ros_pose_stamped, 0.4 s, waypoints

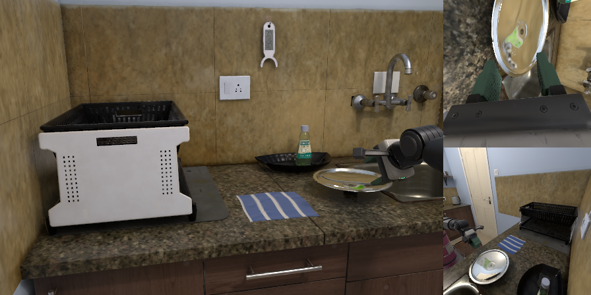R 23 -902 115, 1 -81 -59, 1 -59 81, 52. Camera 599 -89 397, -19 -96 -23, -98 19 -1
pose: {position: {x: 0.0234, y: -0.9024, z: 0.1151}, orientation: {x: 0.891, y: 0.005, z: 0.004, w: 0.454}}
gripper: {position: 0.0520}

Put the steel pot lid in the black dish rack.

pose: {position: {x: 0.0105, y: -0.8878, z: 0.0933}, orientation: {x: 0.874, y: 0.006, z: 0.004, w: 0.486}}
gripper: {position: 0.0490}
